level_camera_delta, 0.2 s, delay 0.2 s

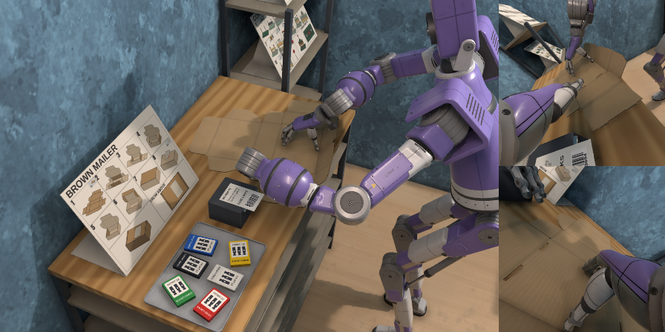R 179 1232 1427, -1 100 1, -97 -1 26, 96, tips 15 -9 124, 21 106 124, 4 110 125, -13 107 122. L 42 1185 1170, 0 100 0, -25 0 -97, 30, tips 56 -104 74, 27 -144 97, 4 -154 102, -18 -145 97. Base. Camera 2067, 0 68 73, 100 0 0

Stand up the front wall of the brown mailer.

R531506500499506498500t500494498i500500500m500493501r500500500 L500500500500500500501t500500500i500499499m500501500 B500500500
